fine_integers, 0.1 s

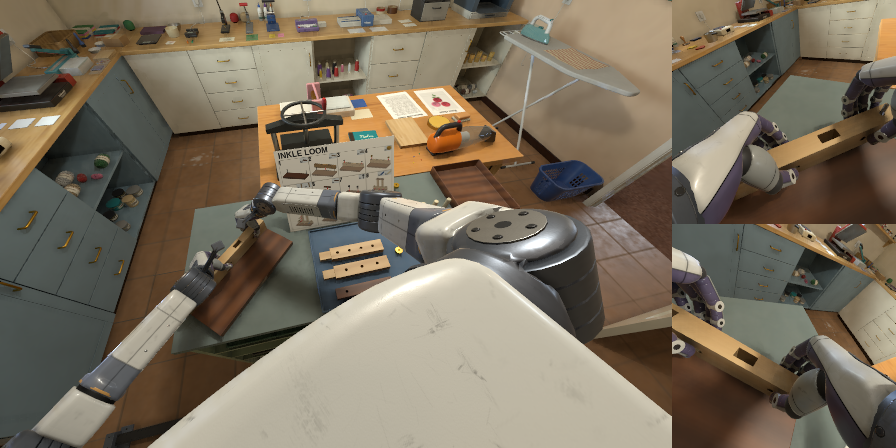R 640 -66 919, -8 15 -99, 91 42 -1, 28, tips 15 23 125, 21 66 125, 4 66 125, -13 66 122, -28 65 110. L 587 57 917, 17 -41 -90, -93 -36 -1, 28, tips 14 -23 125, 20 -66 126, 4 -66 125, -13 -65 121, -27 -64 110. Base. Camera 107 -43 1609, 45 -34 -83, -61 -79 0
64005,-6643,91895,-16148,-25241,-1245,2806,1481,2315,12468,2102,6623,12544,428,6619,12539,-1251,6561,12157,-2758,6468,10956,58714,5692,91723,23389,-16023,5552,2809,1432,-2297,12492,2039,-6620,12555,373,-6590,12483,-1291,-6521,12128,-2741,-6397,10951,0,0,0

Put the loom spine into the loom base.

63960,-6680,91757,-16184,-25219,-1227,4221,1484,1517,12468,2099,7680,12546,427,7578,12541,-1252,7370,12157,-2759,7727,10956,58668,5703,91599,23433,-15983,5527,4226,1485,-1453,12392,2091,-7627,12554,376,-7598,12482,-1240,-7330,12125,-2789,-7750,10953,4,10,-3
